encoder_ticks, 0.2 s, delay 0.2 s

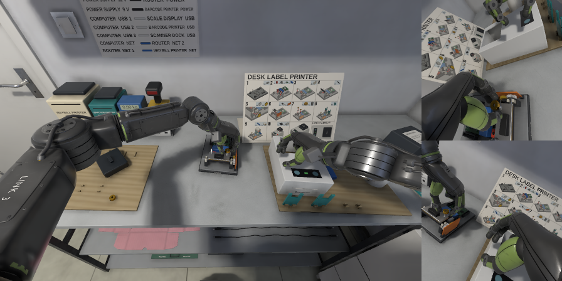R joints 94 77 -103 131 42 -43 74, 462 -230 972, 23 26 -94, 96 8 26, 29, tips 15 25 125, 23 69 125, 6 69 125, -10 40 66, -22 39 59. L joints 85 15 -93 74 92 -47 -9, 550 -62 912, 1 -2 -100, -41 91 -2, 22, tips 17 -29 125, 23 -65 125, 6 -66 126, -9 -40 59, -22 -41 53. Torso joints 406. Base. Head 0 43. Camera 106 -1 1380, 72 0 -69, 0 -100 0
3121,2927,871,3536,2523,1557,2888,29,15,25,125,23,69,125,6,69,125,-10,40,66,-22,39,59,3011,2222,994,2892,3091,1516,1941,22,17,-29,125,23,-65,125,6,-66,126,-9,-40,59,-22,-41,53,406,0,0,2048,2048,2542

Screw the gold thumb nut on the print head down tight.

3120,2927,871,3535,2522,1558,2889,29,15,25,125,23,69,125,6,68,125,-10,40,66,-21,39,60,2976,2211,1033,3019,2676,1370,2584,23,16,-28,125,23,-66,125,6,-66,126,-10,-41,64,-21,-39,58,406,0,0,2048,2048,2542
